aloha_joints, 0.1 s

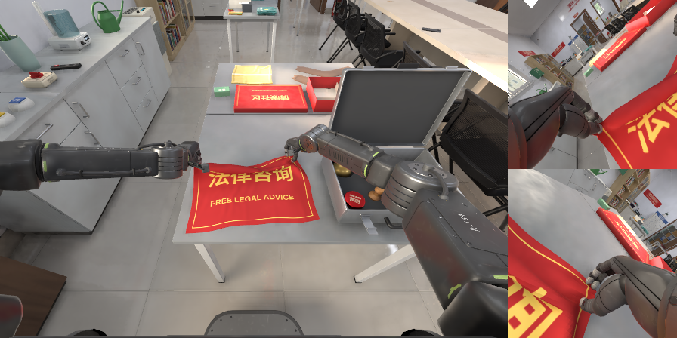R joints 67 24 -86 53 65 -37 18, 684 -149 793, 1 0 -100, 94 33 0, 23, tips 13 21 104, 20 57 105, 6 57 105, -8 33 55, -18 32 50. L joints 92 48 -118 111 23 -56 95, 571 184 892, 24 0 -97, -97 0 -24, 0, tips 12 -30 105, 19 -39 104, 6 -40 106, -8 -36 47, -18 -35 42. Torso joints 712. Base. Head 0 50. Camera 131 1 1378, 64 0 -77, 0 -100 0
[1.611, 0.842, -2.055, 1.945, 0.407, -0.969, 1.665, 0.00, 0.012, -0.030, 0.105, 0.019, -0.039, 0.104, 0.006, -0.040, 0.106, -0.008, -0.036, 0.047, -0.018, -0.035, 0.042, 1.176, 0.418, -1.508, 0.926, 1.130, -0.646, 0.320, 0.29, 0.013, 0.021, 0.104, 0.020, 0.057, 0.105, 0.006, 0.057, 0.105, -0.008, 0.033, 0.055, -0.018, 0.032, 0.050, 0.712, 0.000, 0.000, 0.000, 0.000, 0.871]

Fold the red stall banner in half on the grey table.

[1.612, 0.841, -2.055, 1.944, 0.408, -0.969, 1.664, 0.00, 0.015, -0.058, 0.094, 0.016, -0.029, 0.099, 0.004, -0.029, 0.099, -0.008, -0.036, 0.047, -0.018, -0.034, 0.043, 1.175, 0.415, -1.509, 0.920, 1.134, -0.648, 0.314, 0.20, 0.013, 0.024, 0.104, 0.020, 0.052, 0.105, 0.006, 0.052, 0.105, -0.008, 0.034, 0.055, -0.018, 0.032, 0.050, 0.712, 0.000, 0.000, 0.000, 0.001, 0.871]
